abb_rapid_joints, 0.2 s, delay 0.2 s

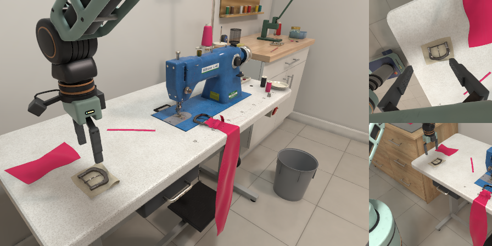R joints -26 56 -17 71 17 56 103, 684 197 115, 0 0 -100, 99 -12 0, 80. Torso joints 123. Camera 237 392 425, 57 -66 -48, -75 -66 2
MoveAbsJ [-26.4,55.9,-17.3,70.8,17.3,55.5,103.4], vmax, fine, tool0;
g_MoveTo 79.8;
Set_torso [122.9];

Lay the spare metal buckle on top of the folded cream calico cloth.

MoveAbsJ [-26.4,55.9,-17.4,70.4,17.3,56.0,103.5], vmax, fine, tool0;
g_MoveTo 80.0;
